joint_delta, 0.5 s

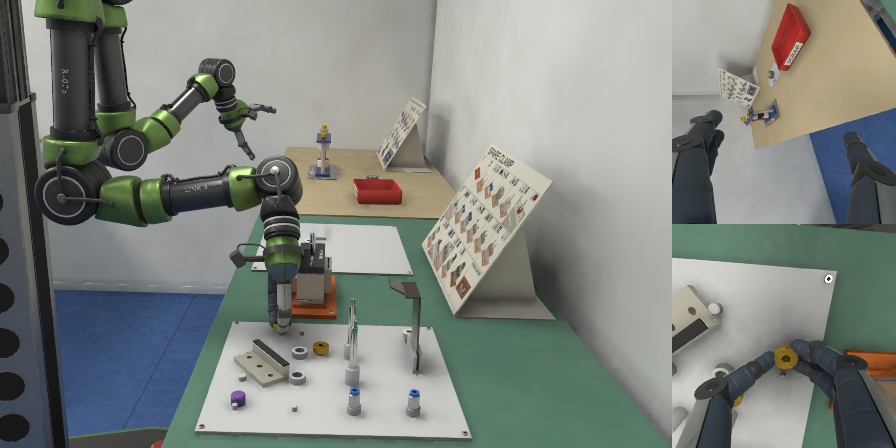R joints 15 -11 112 -39 -92 -103, 370 -369 829, 0 0 -100, 10 100 0, 15, tips 0 -17 144, 12 16 146, -12 16 146. L joints 35 -4 130 0 -106 0, 468 490 1026, 71 50 -50, -41 -28 -87, 126, tips 0 75 145, 12 -74 147, -12 -74 147. Torso joints 662. Base. Camera 189 -1301 1282, 27 92 -28, 96 -27 4

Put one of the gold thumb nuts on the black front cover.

R513466541546615341485t500518492i500484493m500483493 B500500500
